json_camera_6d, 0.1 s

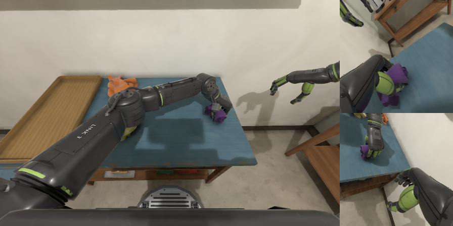R 471 -68 521, 0 62 78, -70 -56 44, 60, tips 15 9 124, 21 84 125, 4 84 125, -13 85 122, -28 86 109. L 240 13 622, 1 62 78, -100 6 -4, 14, tips 17 -25 125, 21 -55 126, 3 -53 126, -13 -50 123, -28 -49 110. Base. Head 0 51. Camera 1291, 0 -62 -78
{"right": {"position": [0.471, -0.068, 0.521], "rotation": [-0.710, 0.550, -0.440, -0.704, -0.556, 0.442], "gripper": 0.060, "thumb": [0.015, 0.009, 0.124], "index": [0.021, 0.084, 0.125], "middle": [0.004, 0.084, 0.125], "ring": [-0.013, 0.085, 0.122], "little": [-0.028, 0.086, 0.109]}, "left": {"position": [0.240, 0.013, 0.622], "rotation": [0.073, 0.780, -0.622, -0.997, 0.064, -0.036], "gripper": 0.014, "thumb": [0.017, -0.025, 0.125], "index": [0.021, -0.055, 0.126], "middle": [0.003, -0.053, 0.126], "ring": [-0.013, -0.050, 0.123], "little": [-0.028, -0.049, 0.110]}, "base": [0.000, 0.000, 0.000], "head": [0.002, 0.899]}

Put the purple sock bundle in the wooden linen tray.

{"right": {"position": [0.471, -0.068, 0.521], "rotation": [-0.710, 0.550, -0.440, -0.704, -0.556, 0.442], "gripper": 0.060, "thumb": [0.015, 0.009, 0.124], "index": [0.021, 0.084, 0.125], "middle": [0.004, 0.084, 0.125], "ring": [-0.013, 0.084, 0.122], "little": [-0.028, 0.086, 0.109]}, "left": {"position": [0.235, 0.005, 0.610], "rotation": [0.090, 0.778, -0.621, -0.996, 0.072, -0.055], "gripper": 0.000, "thumb": [0.016, -0.044, 0.120], "index": [0.020, -0.046, 0.123], "middle": [0.004, -0.047, 0.123], "ring": [-0.012, -0.047, 0.121], "little": [-0.027, -0.049, 0.109]}, "base": [0.000, 0.000, 0.000], "head": [0.002, 0.897]}
